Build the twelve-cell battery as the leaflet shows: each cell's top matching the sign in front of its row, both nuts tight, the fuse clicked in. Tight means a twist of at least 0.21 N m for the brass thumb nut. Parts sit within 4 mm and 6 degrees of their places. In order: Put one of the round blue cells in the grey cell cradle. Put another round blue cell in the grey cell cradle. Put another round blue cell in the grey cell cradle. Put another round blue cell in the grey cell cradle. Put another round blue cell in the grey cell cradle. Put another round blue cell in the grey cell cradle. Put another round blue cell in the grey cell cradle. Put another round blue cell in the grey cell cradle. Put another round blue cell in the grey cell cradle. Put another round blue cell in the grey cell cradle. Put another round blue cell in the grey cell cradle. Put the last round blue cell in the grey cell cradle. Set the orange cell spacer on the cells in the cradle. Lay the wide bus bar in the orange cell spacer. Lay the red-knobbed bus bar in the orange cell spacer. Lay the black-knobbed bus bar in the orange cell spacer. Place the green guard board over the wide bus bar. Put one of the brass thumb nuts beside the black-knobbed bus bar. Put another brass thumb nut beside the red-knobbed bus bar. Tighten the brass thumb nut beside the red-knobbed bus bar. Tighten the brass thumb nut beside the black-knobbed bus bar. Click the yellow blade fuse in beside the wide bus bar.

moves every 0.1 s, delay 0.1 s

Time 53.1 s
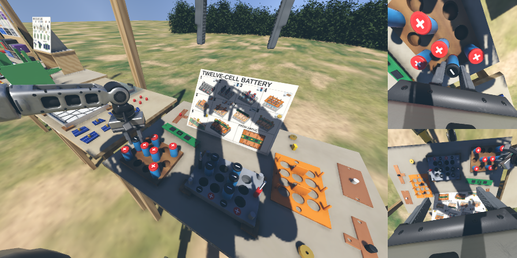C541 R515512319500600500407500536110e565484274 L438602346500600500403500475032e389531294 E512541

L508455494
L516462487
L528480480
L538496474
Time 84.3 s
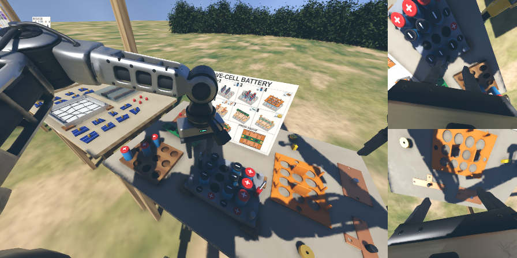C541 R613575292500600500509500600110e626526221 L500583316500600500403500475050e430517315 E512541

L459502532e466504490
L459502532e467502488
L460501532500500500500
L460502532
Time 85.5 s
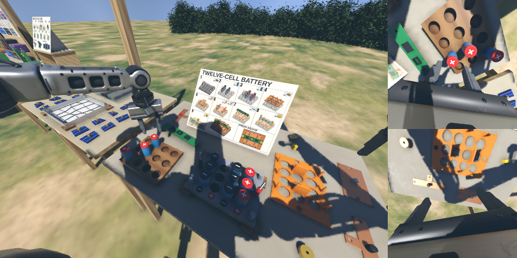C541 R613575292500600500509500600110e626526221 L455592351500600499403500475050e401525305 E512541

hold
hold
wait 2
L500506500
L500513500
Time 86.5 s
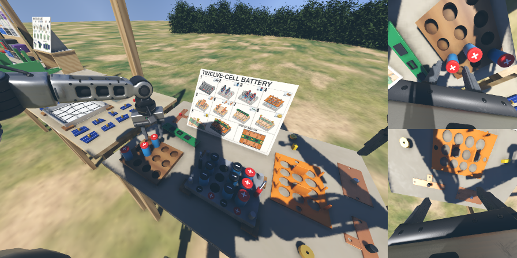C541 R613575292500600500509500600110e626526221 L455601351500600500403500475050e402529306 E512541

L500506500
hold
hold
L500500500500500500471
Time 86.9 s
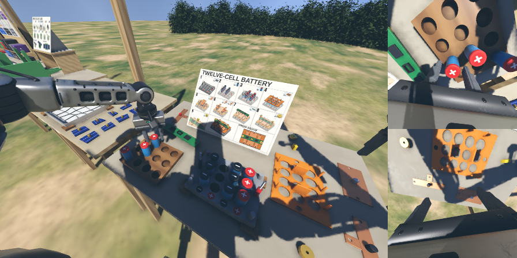C541 R613575292500600500509500600110e626526221 L455605351500600500403500475050e402531306 E512541

hold
hold
hold
L500498500
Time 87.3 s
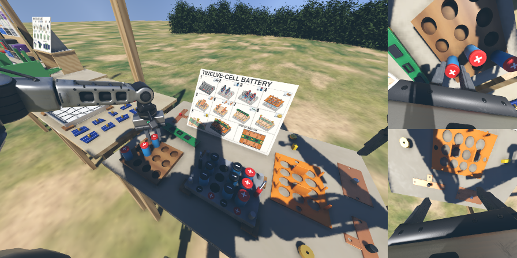C541 R613575292500600500509500600110e626526221 L455605351500600500403500475032e402531306 E512541

L500491500
L502482499
L515476493
L530473486e512484506
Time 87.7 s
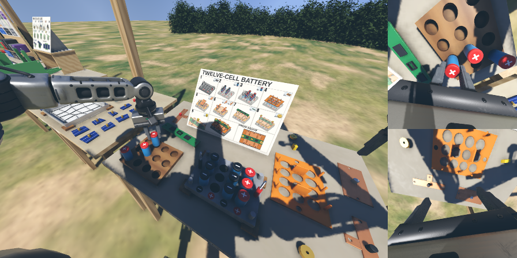C541 R613575292500600500509500600110e626526221 L456599350500600500403500475032e402529305 E512541

L541476482
L545480480
L546481479
L546481479
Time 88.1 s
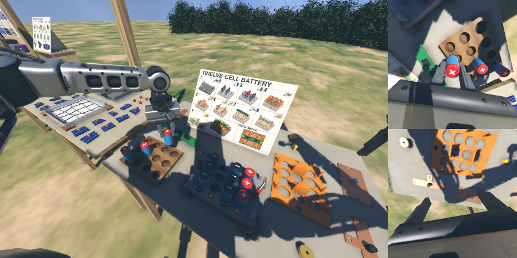C541 R613575292500600500509500600110e626526221 L475590342500600500403500475032e409524309 E512541

L547482479e532486510
L547482479
L546481479
L546482479
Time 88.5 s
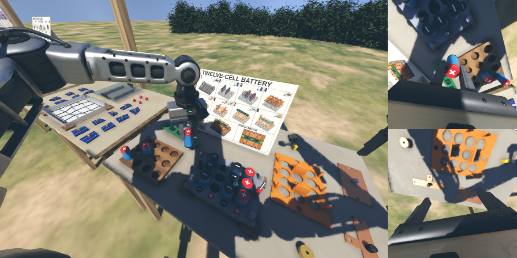C541 R613575292500600500509500600110e626526221 L493582334500600500403500475032e424518314 E512541

L547485479
L547492479e542491501
L544508480
L538524483
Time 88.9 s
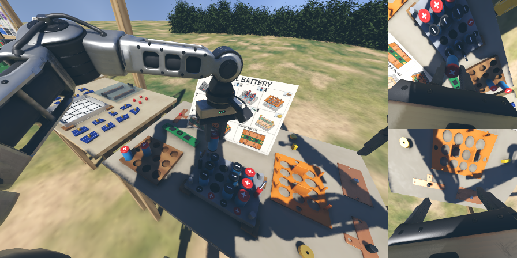C541 R613575292500600500509500600110e626526221 L516577323500600500403500475032e442515316 E512541

L525536489
L513539494
L504531498
L501519500
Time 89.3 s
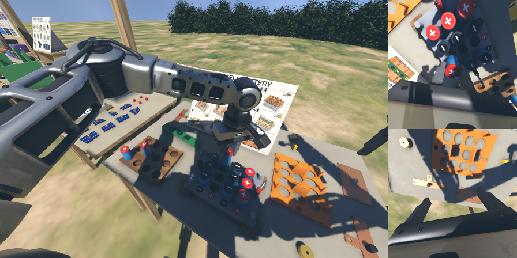C541 R613575292500600500509500600110e626526221 L526592318500600500403500475032e455522316 E512541

L500508500
hold
hold
hold
hold
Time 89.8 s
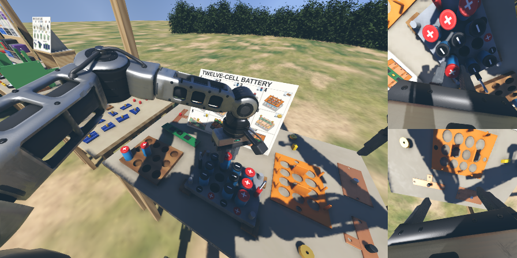C541 R613575292500600500509500600110e626526221 L526596318500600500403500475032e455525317 E512541

L500504501
L500509501
L500513500
L500514500e503504500
L499514500
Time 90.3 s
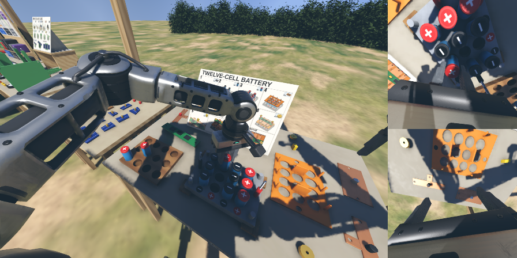C541 R613575292500600500509500600110e626526221 L526599319500600500403500475032e456527317 E512541

L500510500
L500505500
hold
hold
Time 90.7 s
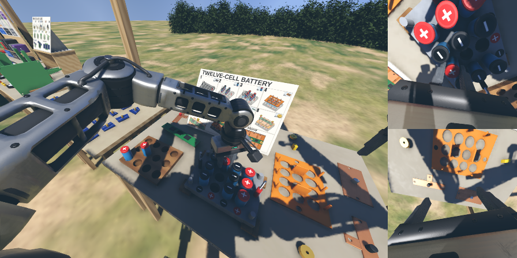C541 R613575292500600500509500600110e626526221 L526604319500600500403500475032e456528317 E512541

L500501500500500500518
hold
hold
hold
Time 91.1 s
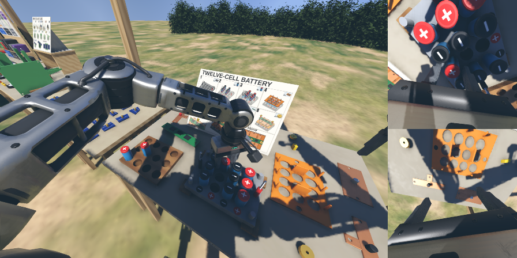C541 R613575292500600500509500600110e626526221 L526604319500600500403500475050e456528317 E512541

L500495500
L500487500
L498475500
L495462501
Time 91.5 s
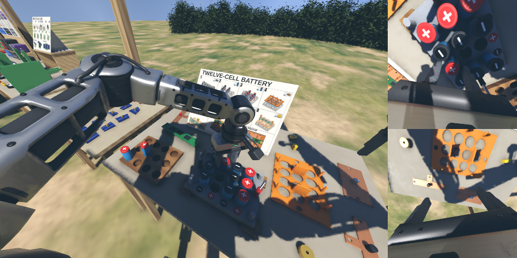C541 R613575292500600500509500600110e626526221 L526600319500600500403500475050e456527317 E512541

L484459504
L469467508e468480499
L457481511e457485498
L451494513
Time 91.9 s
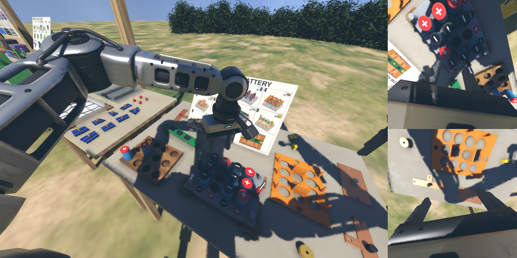C541 R613575292500600500509500600110e626526221 L516584321500600500403500475050e447519317 E512541

L450502513
L449505513
L449505513
L449505513e457503486
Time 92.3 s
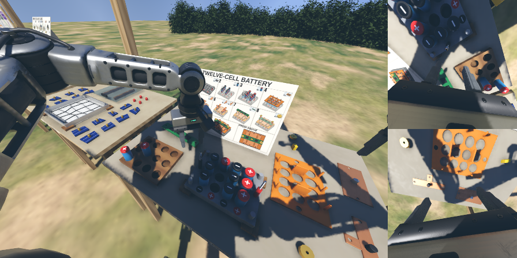C541 R613575292500600500509500600110e626526221 L493585327501600500403501475050e425519314 E512541

L449505513e459503483
L449504513e461506481
L449505513e462508479
L449505513e466507478
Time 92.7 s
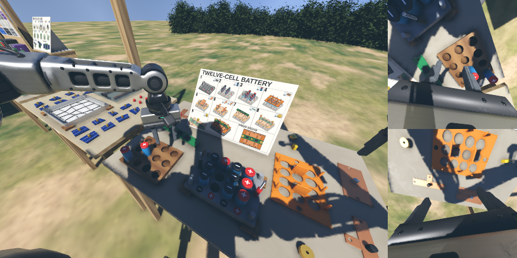C541 R613575292500600500509500600110e626526221 L470587333501600500403500475050e406521307 E512541

L452506512e471507479
L457507511e476508481
L469511508e485506487
L485513504e494505495
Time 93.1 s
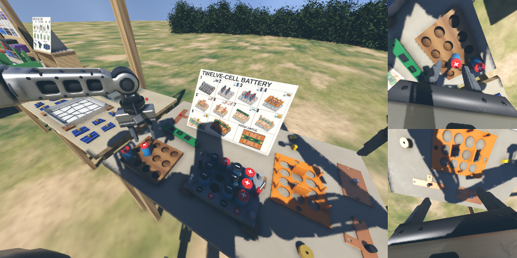C541 R613575292500600500509500600110e626526221 L450590338500600500403500475050e393525298 E512541

L496510502
hold
hold
hold
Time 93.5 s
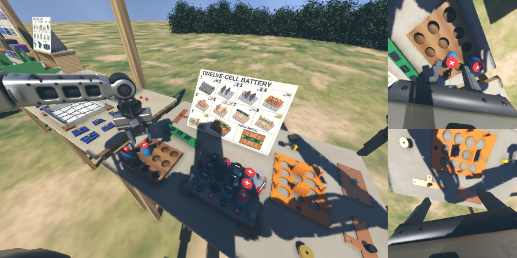C541 R613575292500600500509500600110e626526221 L448594339500600500403500475050e391526296 E512541

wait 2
L500506500
L500512500
L500519500
L500523500
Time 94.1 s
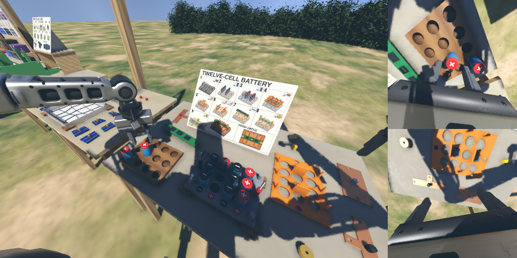C541 R613575292500600500509500600110e626526221 L448596339500600500403500475050e391527297 E512541

L500519500
L500512500
L500506500
hold
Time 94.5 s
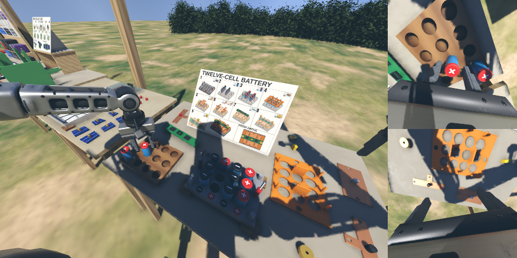C541 R613575292500600500509500600110e626526221 L448604339500600500403500475050e392530298 E512541

hold
L500499500500500500471
hold
hold
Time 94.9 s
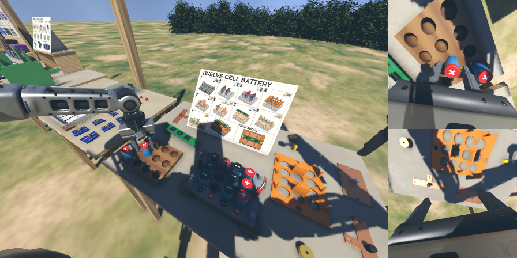C541 R613575292500600500509500600110e626526221 L448605339500600500403500475033e392530298 E512541

hold
L500499500
L500492501
L502482500
L507468497
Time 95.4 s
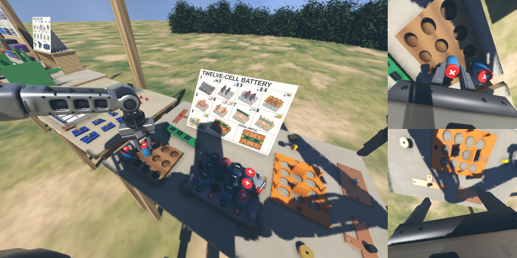C541 R613575292500600500509500600110e626526221 L448604339500600500403500475032e392530298 E512541

L514459494e504482501
L527463489
L538472485
L544479483
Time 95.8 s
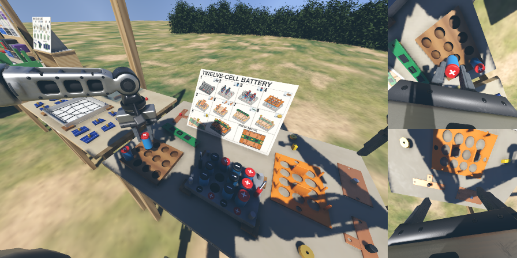C541 R613575292500600500509500600110e626526221 L453590337500600500403500475032e394523299 E512541

L546482482
L547483481e531485517
L547483481e535484516
L547483481e537484514
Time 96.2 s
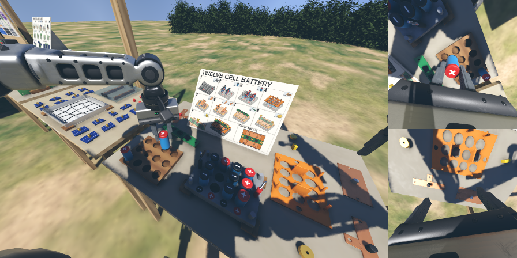C541 R613575292500600500509500600110e626526221 L475580328500600500403500475032e407517306 E512541

L546483481
L547485481
L547489481
L547498482
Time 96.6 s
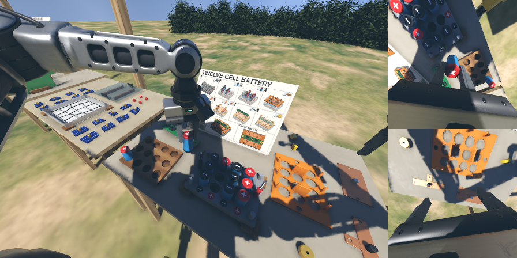C541 R613575292500600500509500600110e626526221 L496572319499600500403499475032e425511312 E512541

L546509482
L538524485e539505504
L528537489e531513504
L517542494
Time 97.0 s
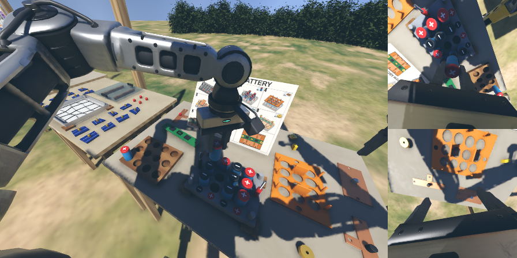C541 R613575292500600500509500600110e626526221 L515577312499600500403499475032e444511315 E512541

L508541497
L503531499
L500519500
L499508500
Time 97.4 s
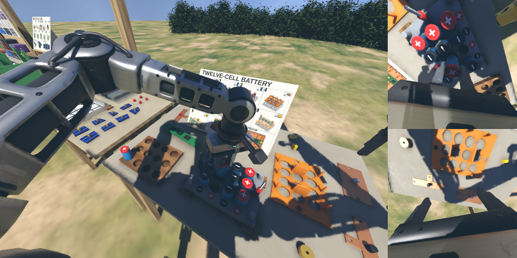C541 R613575292500600500509500600110e626526221 L520593310500600500403500475032e451520317 E512541

hold
L500499500500499500500
hold
hold
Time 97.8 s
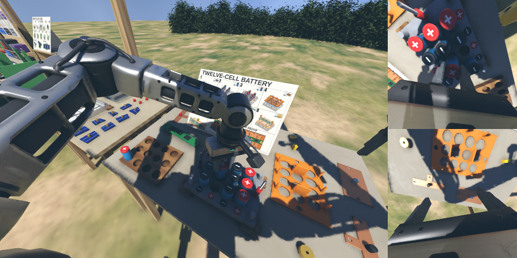C541 R613575292500600500509500600110e626526221 L520596310500600500403500475032e451521317 E512541

L500504499
L500509499
L500513499
L500515500
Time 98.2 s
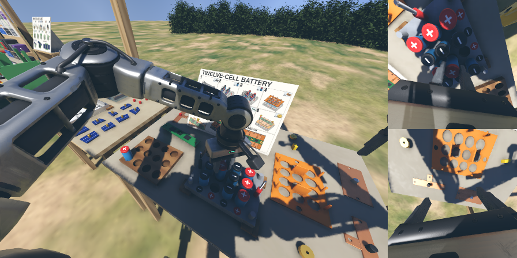C541 R613575292500600500509500600110e626526221 L520597309500600500403500474032e451522317 E512541

L500513500
L500510500
L500505500
hold
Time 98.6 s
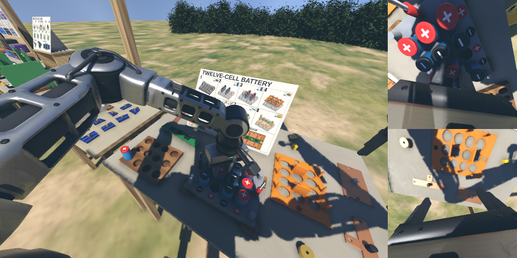C541 R613575292500600500509500600110e626526221 L520603309500600500403500474032e452526317 E512541

hold
L500501500500501500518
Le502496499
hold
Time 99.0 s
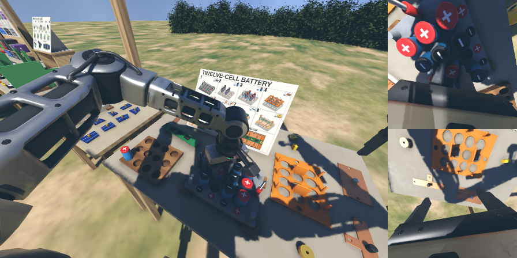C541 R613575292500600500509500600110e626526221 L520604309500600500403500474032e452526317 E512541

hold
L500495500
L500487500500499500500
L498474501
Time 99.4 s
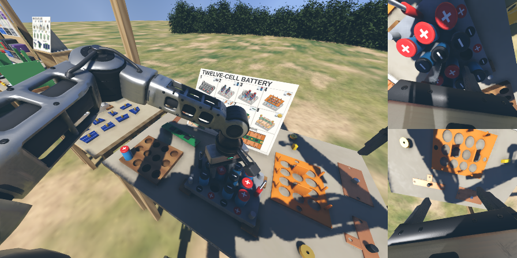C541 R613574292500600500509500600110e626525221 L520603309500600500403500475050e453524317 E512541

L494460502
L483458504
L467467508
L456480512e454487495
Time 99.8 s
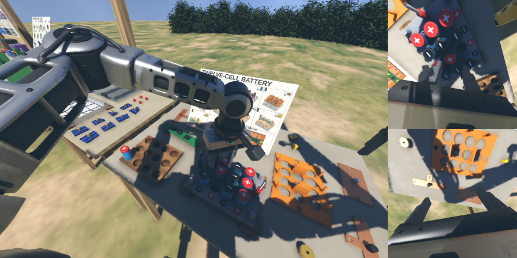C541 R613575292500600500509500600110e626525221 L517587310500600500403500474050e446516316 E512541

L450492514
L448500514
L448503514
L448503514
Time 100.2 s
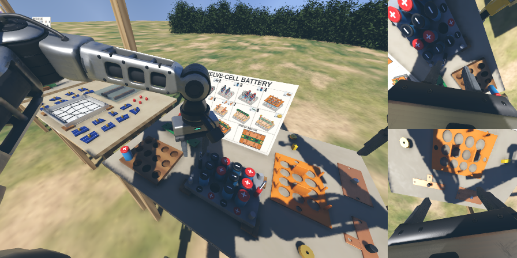C541 R613575292500600500509500600110e626526221 L498583315500600500403500474050e424515313 E512541

L447503514e452505479
L447502513
L448502513
L448502514
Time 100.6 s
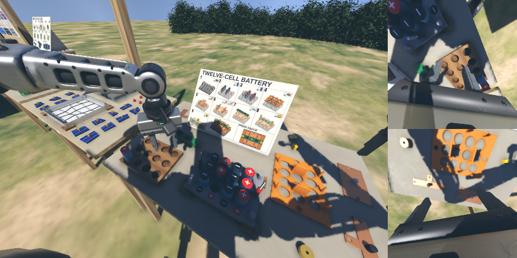C541 R613575292500600500509500600110e626526221 L475584322500600500403500474050e403518304 E512541

L448502514
L448502514500501500500
L448503514e474509471
L452507513500500501500
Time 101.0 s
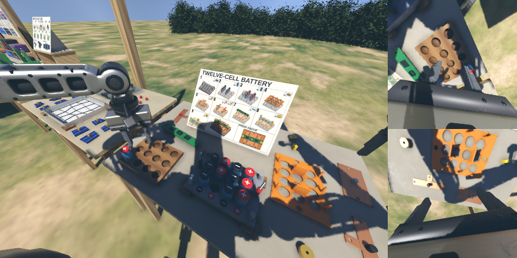C541 R613575292500600500509500600110e626526221 L449585329501600500403501475050e387524291 E512541

L460514511
L473519507
L488518504
L497512501
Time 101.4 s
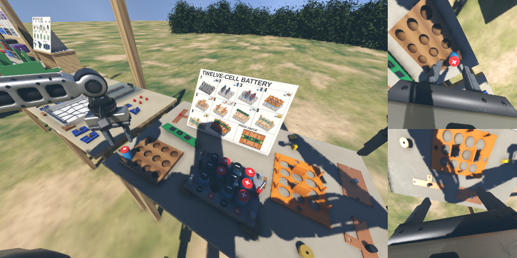C541 R613575292500600500509500600110e626526221 L431590333500600500403500475050e380528283 E512541

L500505500
L500501500
hold
hold
hold
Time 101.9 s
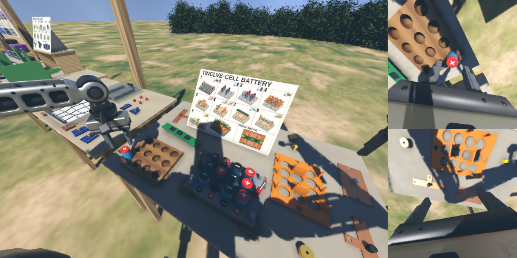C541 R613575292500600500509500600110e626526221 L430594334500600500403500475050e380529283 E512541

L500505500
L500512500
L500519500
L500523500
